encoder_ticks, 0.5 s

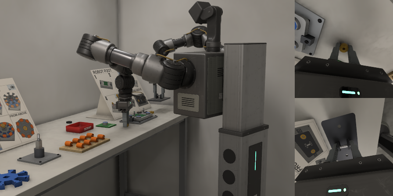R joints 117 18 -123 87 -68 27 48, 581 -195 97, -1 0 -100, -94 -33 1, 37. L joints 111 29 -118 128 -65 5 41, 421 203 15, 0 0 -100, -59 81 0, 26. Torso joints 649. Base. Camera -976 1394 430, 71 -68 -15, -69 -72 -1
3385,2253,651,3043,1279,2359,2594,37,3312,2373,706,3499,1308,2101,2519,26,649,0,0,2048

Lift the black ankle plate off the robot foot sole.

3386,2254,652,3045,1278,2359,2595,0,3311,2374,705,3501,1308,2099,2520,40,649,0,0,2048
